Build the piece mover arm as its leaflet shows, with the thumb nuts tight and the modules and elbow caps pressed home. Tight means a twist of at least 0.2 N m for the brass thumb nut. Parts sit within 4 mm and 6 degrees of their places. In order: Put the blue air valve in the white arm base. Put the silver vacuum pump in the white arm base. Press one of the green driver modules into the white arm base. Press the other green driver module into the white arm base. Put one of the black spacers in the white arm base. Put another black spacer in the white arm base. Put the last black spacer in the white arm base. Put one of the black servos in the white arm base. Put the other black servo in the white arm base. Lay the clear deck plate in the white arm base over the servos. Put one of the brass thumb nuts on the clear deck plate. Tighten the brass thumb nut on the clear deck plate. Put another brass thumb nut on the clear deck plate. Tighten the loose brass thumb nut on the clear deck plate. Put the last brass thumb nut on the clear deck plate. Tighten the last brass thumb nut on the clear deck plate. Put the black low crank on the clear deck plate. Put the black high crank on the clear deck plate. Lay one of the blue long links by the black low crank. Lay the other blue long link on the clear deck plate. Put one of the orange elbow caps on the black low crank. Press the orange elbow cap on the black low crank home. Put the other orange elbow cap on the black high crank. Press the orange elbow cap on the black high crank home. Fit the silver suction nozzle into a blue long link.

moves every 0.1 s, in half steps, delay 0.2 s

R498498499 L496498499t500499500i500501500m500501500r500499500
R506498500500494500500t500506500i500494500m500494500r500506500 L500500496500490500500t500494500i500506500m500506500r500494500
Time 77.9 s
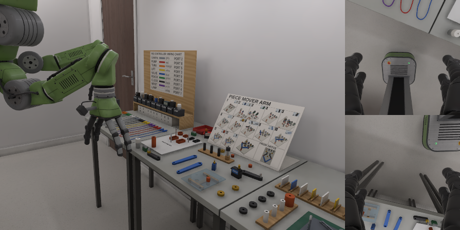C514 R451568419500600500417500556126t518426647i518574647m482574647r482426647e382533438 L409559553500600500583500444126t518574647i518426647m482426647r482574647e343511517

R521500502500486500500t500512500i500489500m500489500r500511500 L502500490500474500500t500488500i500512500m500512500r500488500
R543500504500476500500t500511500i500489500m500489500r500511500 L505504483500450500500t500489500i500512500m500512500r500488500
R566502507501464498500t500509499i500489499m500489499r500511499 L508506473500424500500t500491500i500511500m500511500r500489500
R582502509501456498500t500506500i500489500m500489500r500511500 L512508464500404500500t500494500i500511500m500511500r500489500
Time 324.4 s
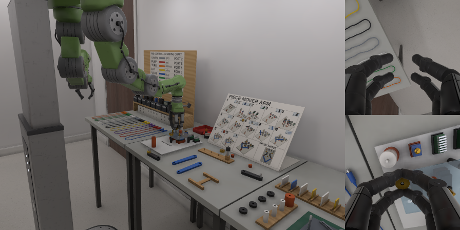C514 R508602573500600500533500406000t519494645i518505645m482506646r482496645e471533505 L361570629500600500402500479030t518523647i518477647m482477646r482523647e377535558

R501498498500628500500
R500500497500626500500i500476487m500475486r500522488
R500500497500626500500
R500498497500626500500
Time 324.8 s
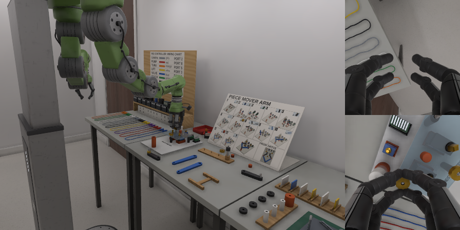C514 R508602573500600500447500415000t519495646i518505646m482506646r482496645e471535506 L361570629500600500402500479030t518523647i518477647m482477646r482523647e377535558

R500498497500626500500
R500500497500626500500
R500500497500628500500
R500498497501628498500
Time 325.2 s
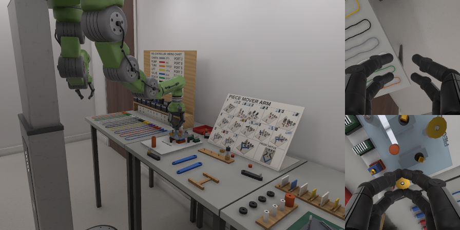C514 R508602573500600500401500488000t519495646i518505646m482506646r482496645e471536505 L361570629500600500402500479030t518523647i518477647m482477646r482523647e377535558

R500500497501626498500
R500500497500626500500
R500500497502626501500
R501500498502626501500
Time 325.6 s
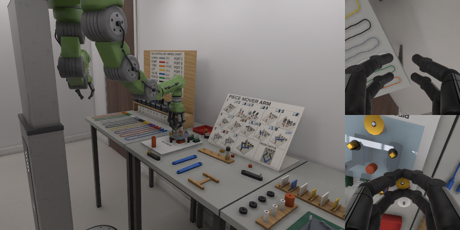C514 R508602573501600500430501571000t519495646i518505646m482506646r482496645e470538505 L361570629500600500402500479030t518523647i518477647m482477646r482523647e377535558

R500498497500626500500
R500498497500618500500
R500500497500578500500
R500500497500532500500t500517491
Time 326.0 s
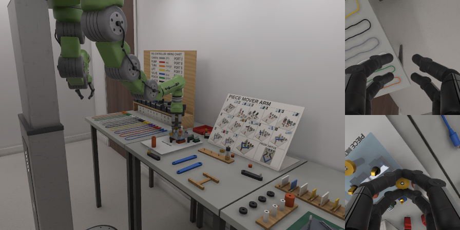C514 R508602573500600500511500599000t519494646i518505646m482506646r482496645e471538506 L361570629500600500402500479030t518523647i518477647m482477646r482523647e377535558

Rt500515493i500480489m500478489r500519490
Rt500512495i500483492m500482492r500516493
R500498497t500512494
R500492497m500482491r500516492
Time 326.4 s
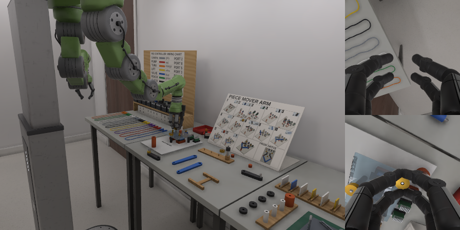C514 R508602573500600500544500590000t519494646i518505646m482506646r482496645e471538506 L361570629500600500402500479030t518523647i518477647m482477646r482523647e377535558

R500486497500492500500i500483491
R501486498501450498500
R500492497500404500500
R498498496500380500500t500511495i500485492m500484492r500514493
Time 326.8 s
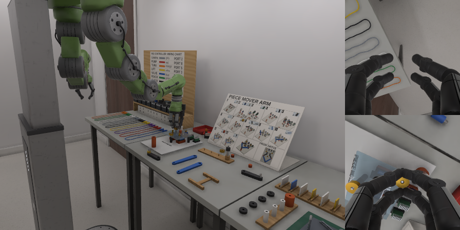C514 R508600573500600500539500592000t519495646i518505646m482506647r482495646e471538506 L361570629500600500402500479030t518523647i518477647m482477646r482523647e377535558

R500498497500374500500t500512494i500483491m500481491r500516492
R500498497500374500500t500514493i500480489m500479489r500519490
R500498497499374502500t500516492i500478488m500477487r500521488
R500500497499374502500t500517491i500476486m500475486r500523487
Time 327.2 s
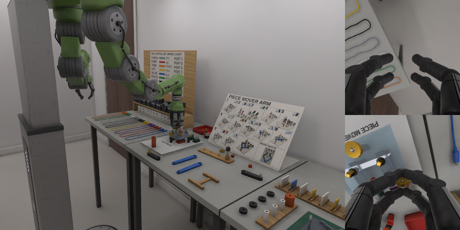C514 R508600573501600500457500590000t519495646i518505646m482506647r482495646e470538505 L361570629500600500402500479030t518523647i518477647m482477646r482523647e377535558

R501498498500374500500
R500498497500374500500t500510495i500485492m500484492r500514493
R500498497500374500500t500503498i500495498m500495497r500504498
R498500496500374500500t500502498i500497498m500496497r500502498
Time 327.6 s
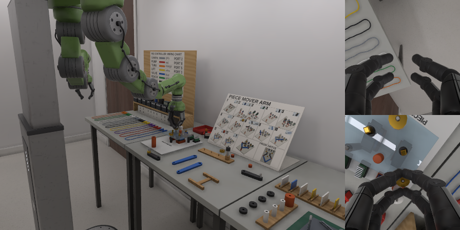C514 R508600573500600500403500523000t519495646i518505646m482506647r482495646e471536505 L361570629500600500402500479030t518523647i518477647m482477646r482523647e377535558

R500498497500374500500t500502498
R500498497500374500500m500496498r500503498
R500498500500372500500
R498500499500374500500
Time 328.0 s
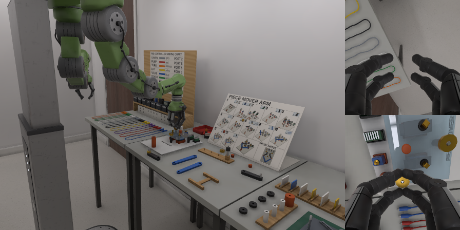C514 R508600573500600500421500439000t519493646i518506646m482506646r482494646e471535505 L361570629500600500402500479030t518523647i518477647m482477646r482523647e377535558

R498498496500374500500t500502499i500497499
R500498497502374501500
R500498497502374501500
R500498497500374500500r500503499
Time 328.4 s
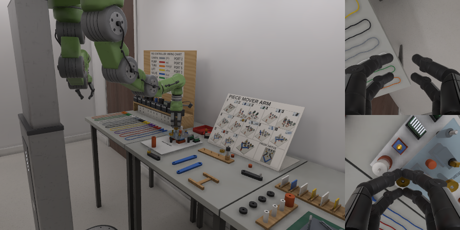C514 R508600573500600499499499400000t519493646i518506646m482507646r482494646e471533506 L361570629500600500402500479030t518523647i518477647m482477646r482523647e377535558

R500498497500374500500
R500500497500374500500
R500500497500382500500
R500506497500424500500
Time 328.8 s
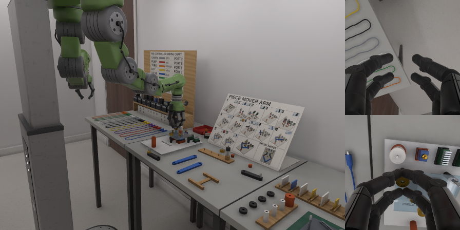C514 R508600573500600500578500437000t519493646i518506646m482507646r482494646e471532506 L361570629500600500402500479030t518523647i518477647m482477646r482523647e377535558

R500512497500478500500
R500508497502544501500
R500506497502596501500
R500504497500622500500t500506498i500492497m500492497r500507498
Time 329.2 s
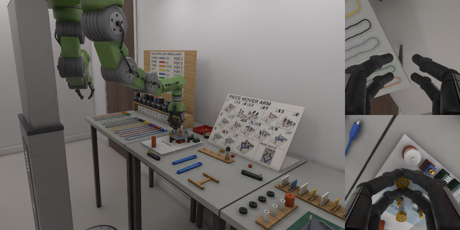C514 R508601573500600500596500472000t519493646i518506646m482507646r482494645e471530506 L360570629500600500402500479030t518523647i518477647m482477646r482523647e377535558

R500500497500628500500t500512494i500483491m500482491r500516492
R500498497501626498500t500517491i500477486m500475486r500523487
R500498497501626498500t500517491i500477487
R500498497500626500500
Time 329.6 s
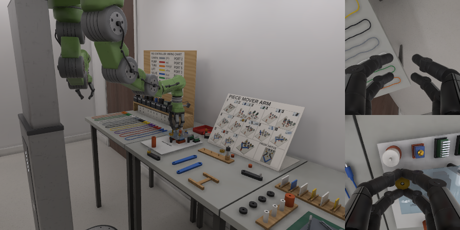C514 R508602573500600500543500410000t519494646i518505646m482506646r482495645e471533506 L361570629500600500402500479030t518523647i518477647m482477646r482523647e377535558

R501498498500628500500
R501498498500626500500r500522488
R500498497500626500500t499517492i500477487m500475486r500523488
R500498497500626500500
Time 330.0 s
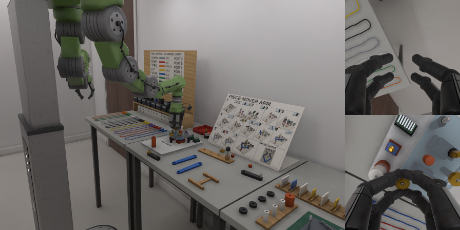C514 R508602573500600500456500410000t519495645i518505645m482506646r482496645e471535505 L360570629500600500402500479030t518523647i518477647m482477646r482523647e377535558

R501498498500628500500
R500498497500626500500i500476487
R500498497500626500500
R500498497500626500500
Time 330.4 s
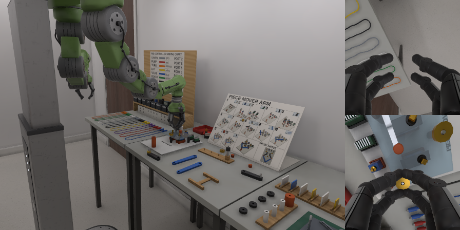C514 R508602573500600500402500478000t518495646i518505646m482506646r482496645e471536505 L361570629500600500402500479030t518523647i518477647m482477646r482523647e377535558

R500498497500626500500
R500498497500626500500
R500500497500626500500
R500500497500626500500
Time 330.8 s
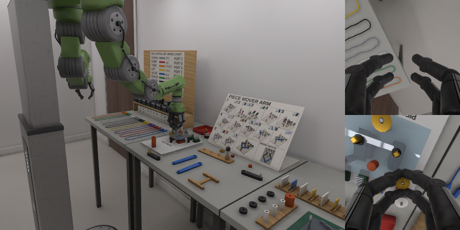C514 R508602573500600500422500562000t518495646i518505646m482506646r482496646e471537505 L361570629500600500402500479030t518523647i518477647m482477646r482523647e377535558

R500498497500626500500
R501498498501626498500
R501498498501618498500
R500498497500576500500t500517491
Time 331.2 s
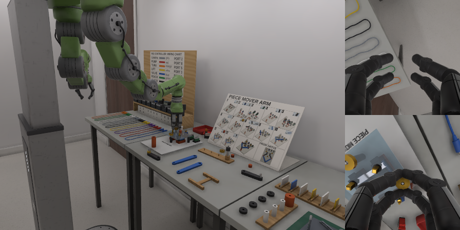C514 R508602573500600500500500600000t518495646i518505646m482506646r482496646e471538505 L361570629500600500402500479030t518523647i518477647m482477646r482523647e377535558

R500498497500532500500
Rt500514493i500480489m500478489r500519490
Rt500512494i500483491m500481491r500516492
hold
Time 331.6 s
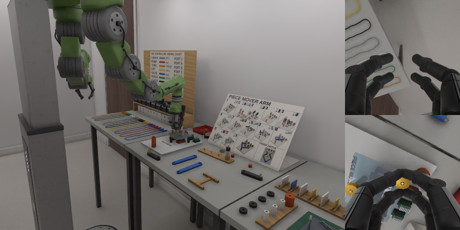C514 R508602573500600500545500590000t519495646i518505646m482506646r482496646e470539506 L361570629500600500402500479030t518523647i518477647m482477646r482523647e377535558

R500492497
R500484497502490501500
R501486498502450501500t500513494i500482491m500480490r500517491
R500494497500404500500t500512494i500483491m500481490r500516491
R498500496498380499500t500514493i500480490m500479489r500518490
